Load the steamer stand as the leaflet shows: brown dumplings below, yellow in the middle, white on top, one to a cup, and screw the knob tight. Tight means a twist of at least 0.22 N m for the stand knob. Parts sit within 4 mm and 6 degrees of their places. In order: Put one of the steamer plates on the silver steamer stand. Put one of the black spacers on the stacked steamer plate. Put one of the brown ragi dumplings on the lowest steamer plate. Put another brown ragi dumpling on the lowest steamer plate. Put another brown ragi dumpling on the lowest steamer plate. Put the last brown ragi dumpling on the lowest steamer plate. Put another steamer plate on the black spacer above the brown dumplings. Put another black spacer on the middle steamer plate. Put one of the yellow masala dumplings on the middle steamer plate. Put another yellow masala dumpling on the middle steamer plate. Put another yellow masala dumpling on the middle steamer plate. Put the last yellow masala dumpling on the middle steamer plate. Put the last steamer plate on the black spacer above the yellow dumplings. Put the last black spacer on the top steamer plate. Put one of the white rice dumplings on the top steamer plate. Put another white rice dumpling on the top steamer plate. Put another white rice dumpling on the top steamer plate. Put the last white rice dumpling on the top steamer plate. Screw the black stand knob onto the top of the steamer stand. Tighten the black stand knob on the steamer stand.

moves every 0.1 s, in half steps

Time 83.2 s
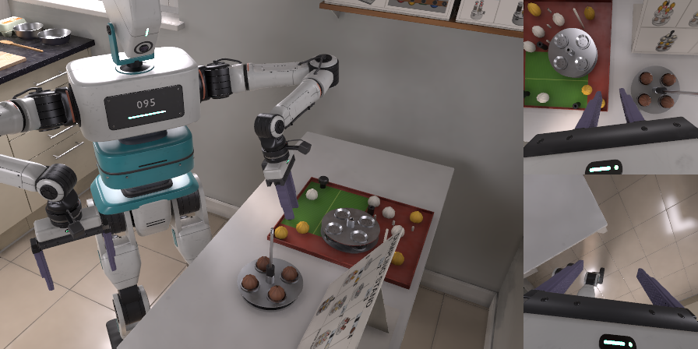C534 R398705449501600500411501455128e325623463 L526706514527596490470499405042e545630581

L593514544497534490500
L594512541496532491500
L592510542496532491500
L592510542496534491500
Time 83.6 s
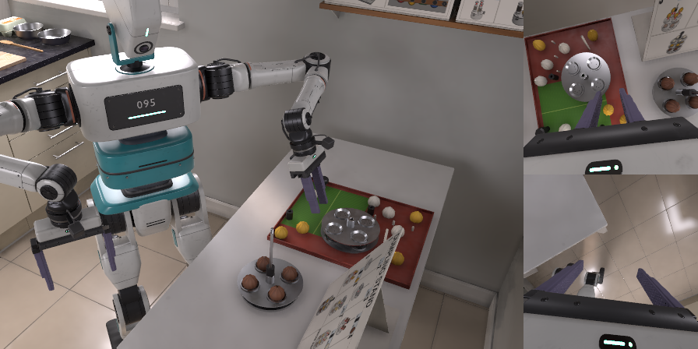C534 R398705448501600500411501455128e325623463 L546709523529594480447499415042e542637607

L592510539496534491503e463536593
L591512538496532491500
L586516534495530494500
L567530521496522495500
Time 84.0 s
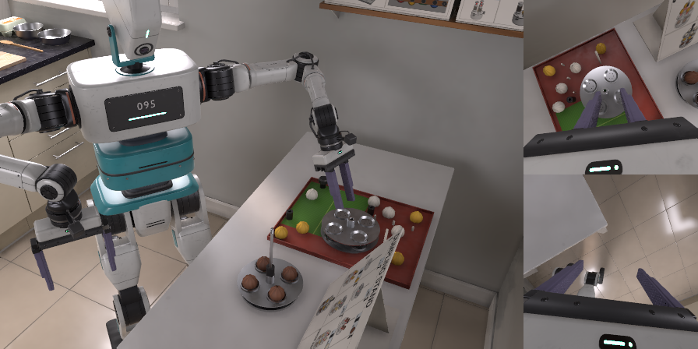C534 R398705448501600500411501455128e325624463 L566712531528591470429499430045e535643624

L545542504496514495497
L525538494
L513528493
L505514494500500500509
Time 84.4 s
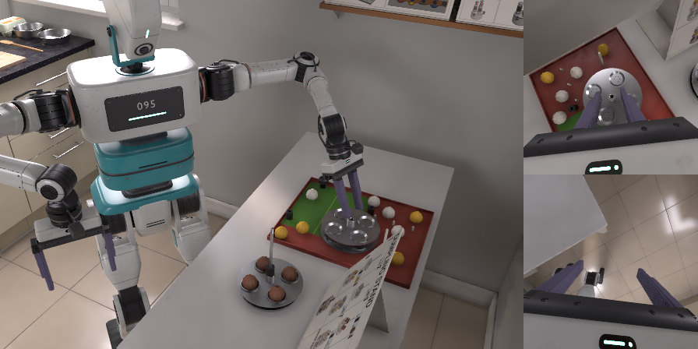C534 R398705448501600500411501455128e325624463 L571719530528591468426499433042e535643624

hold
hold
hold
L498500501500500500497
